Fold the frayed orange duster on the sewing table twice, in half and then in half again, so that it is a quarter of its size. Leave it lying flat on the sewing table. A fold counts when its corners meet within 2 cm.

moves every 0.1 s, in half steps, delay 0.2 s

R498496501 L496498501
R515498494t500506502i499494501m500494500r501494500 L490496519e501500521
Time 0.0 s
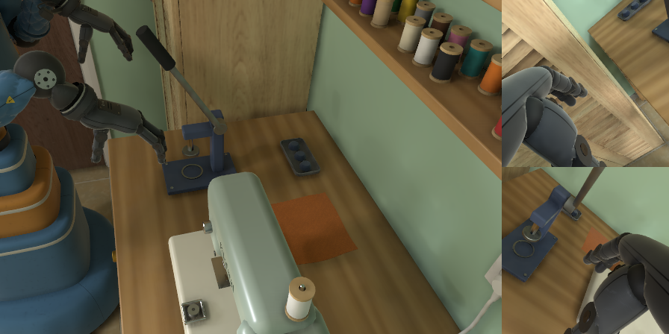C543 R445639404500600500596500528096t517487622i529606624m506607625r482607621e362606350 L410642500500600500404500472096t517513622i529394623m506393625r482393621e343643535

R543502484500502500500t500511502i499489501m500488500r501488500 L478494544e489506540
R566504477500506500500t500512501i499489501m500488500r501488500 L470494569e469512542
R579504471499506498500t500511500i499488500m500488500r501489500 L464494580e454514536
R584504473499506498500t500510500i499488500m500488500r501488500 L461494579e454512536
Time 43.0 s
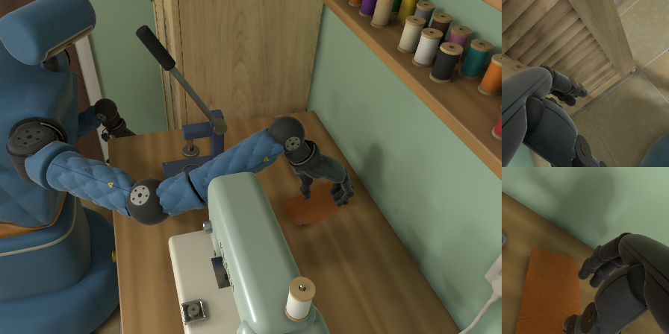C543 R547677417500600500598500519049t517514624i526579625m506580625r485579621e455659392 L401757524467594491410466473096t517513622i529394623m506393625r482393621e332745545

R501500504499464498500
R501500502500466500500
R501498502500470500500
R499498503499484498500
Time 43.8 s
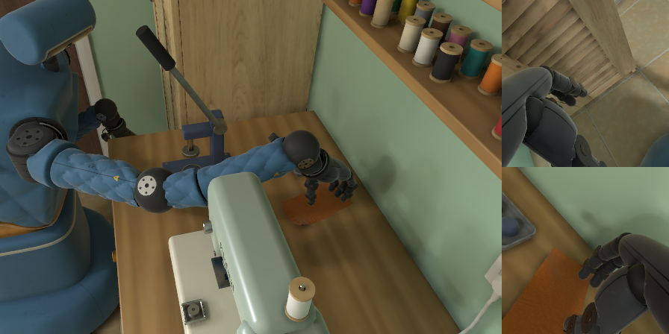C543 R548678418501600501585499552049t517514624i526579625m506580625r485579621e457657398 L401757524467594491410466474096t517513622i529394623m506393625r482393621e332745545

hold
hold
R496494501
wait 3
R498516501500498500500
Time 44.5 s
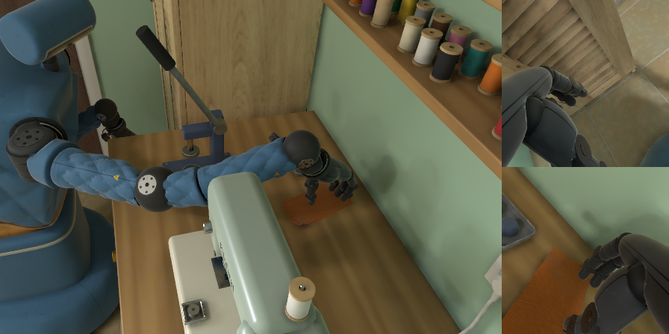C543 R548678418501600501585499552049t517514624i526579625m506580625r485579621e457657398 L401757524467594490410466474096t517513622i529394623m506393625r482393621e332745545

R500536500
R499540498498498501500
R496530500
R496524501
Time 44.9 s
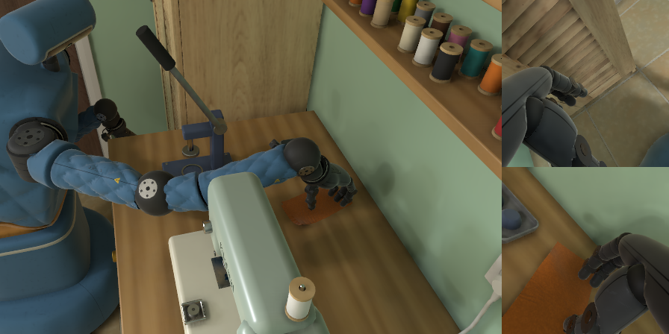C543 R549684417500600500585500553049t517514624i526579625m506580625r485579621e457660397 L401758524467594491410466474096t517513622i529394623m506393625r482393621e332745545

R497520503
R496514501500500500500
hold
Rt501500500
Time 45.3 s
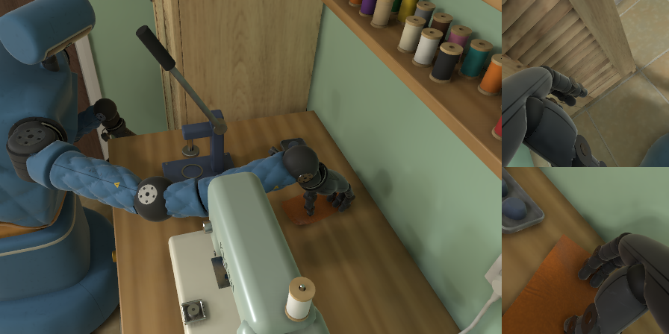C543 R549687418501600500585499553049t516514624i526579625m506580625r485579621e457662396 L401757524467594490410466474096t517513622i529394623m506393625r482393621e332744545

Ri500501500
Rt501503500i500497500m500497500r500497500
R496514500t501505500i500495500m500495500r500495500
R495516498m500495500
Rt501505500i500495500m500495500r500495500
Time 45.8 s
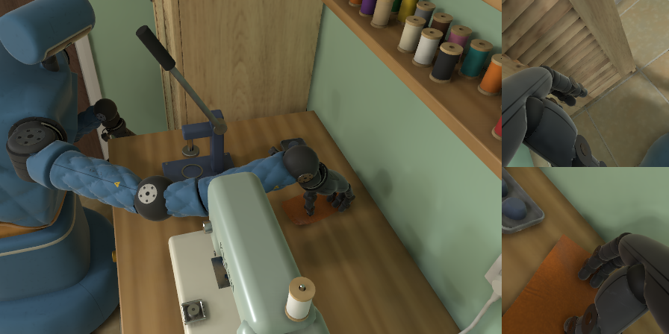C543 R549687418501600500585499553047t516514624i526577625m506577625r485577621e457662396 L401758524467594490410466474096t517513622i529394623m506393625r482393621e332745545

R495516498t501505500i499495500m500495500r500495500
Rt501505500i499494500m500495500r500495500
R495516498t501505500m500495500r500495500
Rt501506500i499494500m500495500r500495500
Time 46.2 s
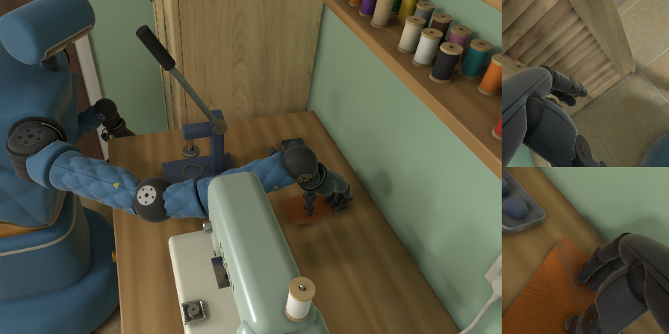C543 R548687418501600500585499553040t515515624i526573625m506571625r485571621e457663396 L401757524467594490410466474096t517513622i529394623m506393625r482393621e332745545

R494516496i499494500m500495500r500495500
Rt502506500i499493500m500495500r500495500
R494516496t502506500i499493499m500495500r500495500
Rt501506500i499492499m500495500r500495500
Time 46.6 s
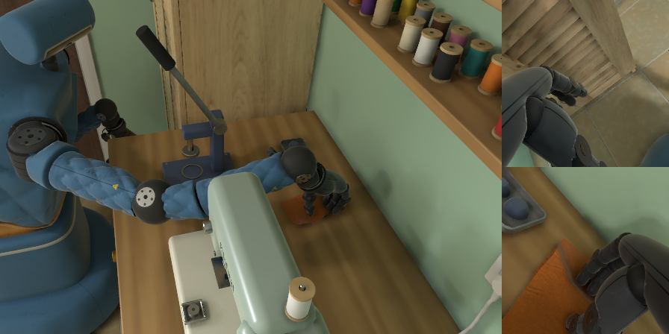C543 R548687417501600501585499553033t515518624i525569625m506565625r486565621e456663395 L401757524467594490410466474096t517513622i529394623m506393625r482393621e332745545

Rt501506500i499493499m500495500r500494500
R497516497t501506500i499495500m500494500r500494500
R497516497t501503500i500495500m500494500r501494500
R497516497t501501500i500495500m500494500r501494500
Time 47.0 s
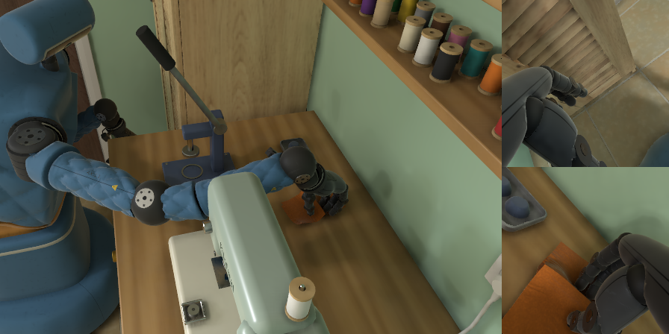C543 R547687417501600500585499553022t516521624i525561625m506559625r486558621e456663394 L401757524467594490410466474096t517513622i529394623m506393625r482393621e332745545

R495516498i499494500m500494500r501494500
Ri499494500m500494500r501494500
R494516496i499494499m500494499r500495499
Ri499493499
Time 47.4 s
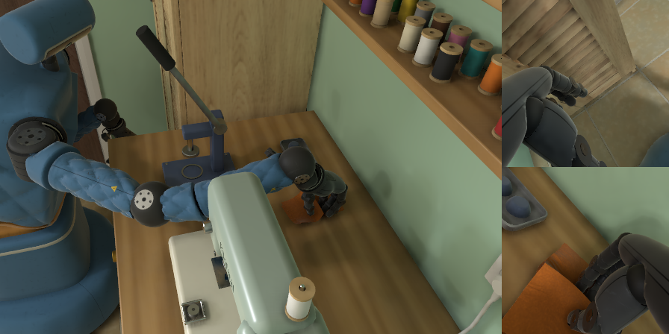C543 R547687417501600501585499553016t516522624i524555625m506552625r487551621e456664394 L401757524467594490410466474096t517513622i529394623m506393625r482393621e332745545

R497518497i499494499
Rt501505500i500498500r500499500
Rt501510499i500498498m500498499
Rt502514498i500496498m500497499
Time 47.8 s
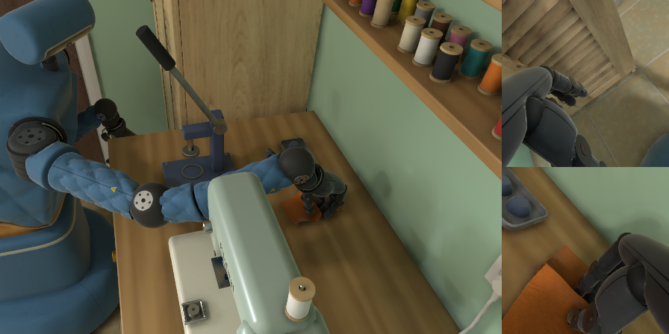C543 R547687417501600501585499553010t516523623i524550625m506548624r487548621e456664393 L401757524467594490410466474096t517513622i529394623m506393625r482393621e332745545

Rt502515498i500494498m500496499
Rt502514498
Rt502514497i500497499
Rt502514497
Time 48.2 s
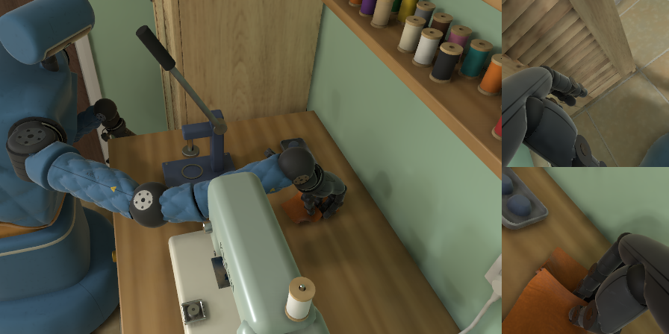C543 R547687416500600500585500553003t516527624i523547624m506546624r487547621e456664393 L401757524467594490410466474096t517513622i529394623m506393625r482393621e332745545

Rt502514497i500496498
R498512501
R498502501
R500492500
R498482501
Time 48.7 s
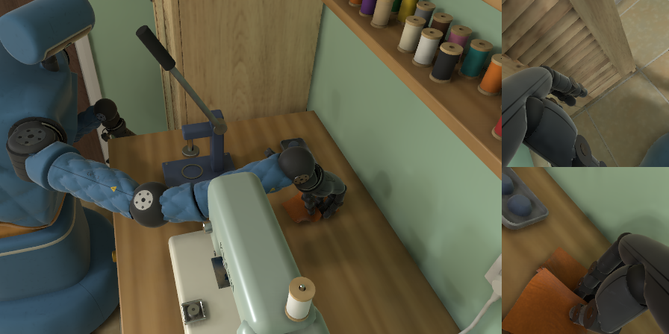C543 R547687416500600500585500553002t516528623i523547624m506546624r487547621e456664394 L401758524467594490410466473096t517513622i529394623m506393625r482393621e332745545

R496468500
R494456500499502498500
R493452503500506500500
R491450505499510503500
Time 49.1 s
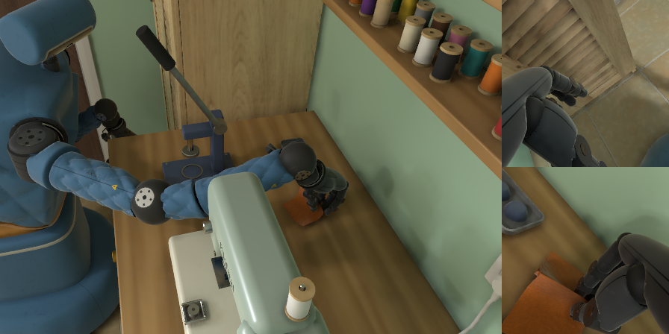C543 R547682416501600500585500553001t516530623i524547624m506547625r487547621e456661394 L401757524467594491410466473096t517513622i529394623m506393625r482393621e332745545

R483452506497514503500
R475458507497520503500
R472464506498524505500
R474468510498524507500
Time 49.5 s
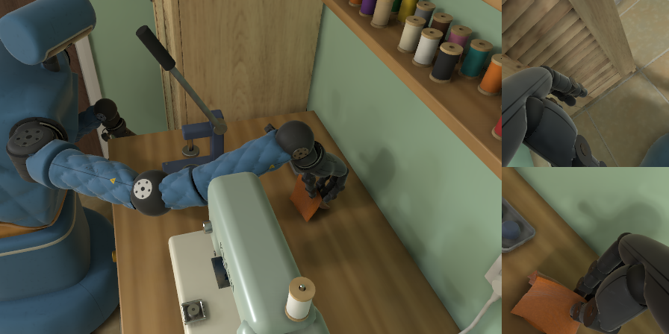C543 R544672417498600499590502543001t516530623i524547624m506547625r487547621e456656394 L401757524467594490410466474096t517513622i529394623m506393625r482393621e332745545

R479476508500518504500
R489488504
hold
hold
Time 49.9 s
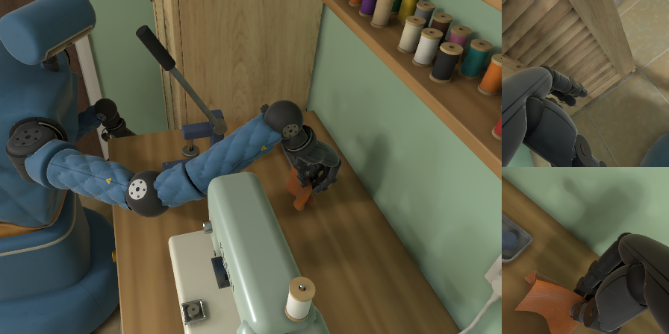C543 R540667418495600499595505531001t516530623i524547624m506547625r487547621e455655393 L401757524467594490410466474096t517513622i529394623m506393625r482393621e332745545

R496496501
hold
hold
hold
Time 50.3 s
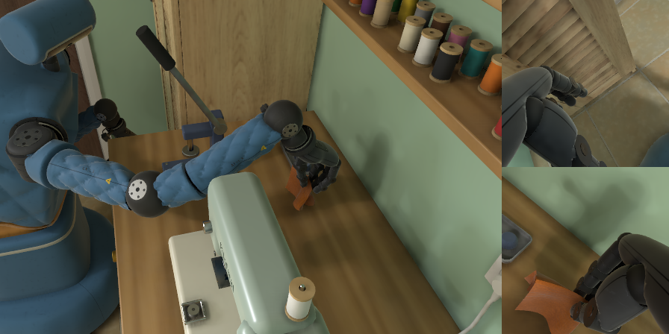C543 R540667418495600499595505531001t516530623i523547624m506547625r487547621e455655393 L401757524467594491410466474096t517513622i529394623m506393625r482393621e332745545

hold
hold
hold
R483496500496504508500
R467494502494508517500
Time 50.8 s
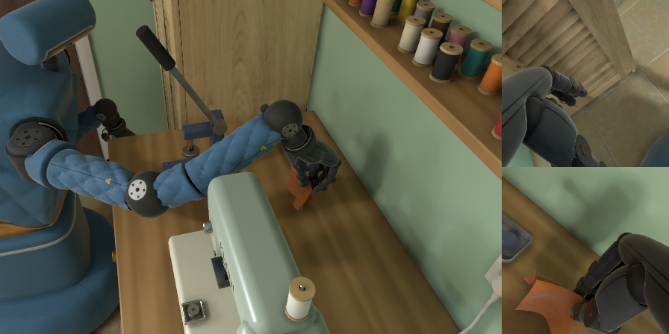C543 R540667418495600499595505531001t516530623i524547624m506547625r487547621e455655393 L401757524467594490410466474096t517513622i529394623m506393625r482393621e332745545

R456492503493510522500
R453492500494512524500
R451494499495512526500
R451494499493510526500e502484510
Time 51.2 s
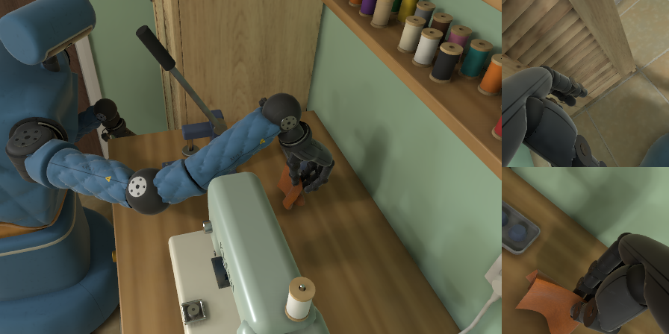C543 R532667418482598495595519525001t516530623i523547624m506547625r487547621e455653394 L401757524467594490410466474096t517513622i529394623m506393625r482393621e332745545

R452496498493508528500
R456500495495508527500
R457502493495508527500e502490510
R457502493495508527500e498482505
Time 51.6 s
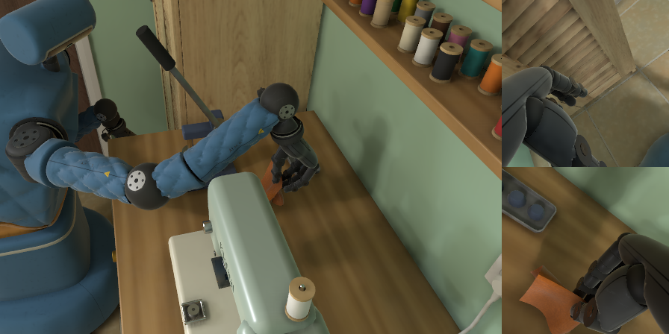C543 R522666417462592493591539517001t516530623i523547624m506547625r487547621e455650395 L401757524467594491410466474096t517513622i529394623m506393625r482393621e332745545

R459502494496508525500e496476501
R466502495498506522500e492474501
R478500498e496482500
R491498499
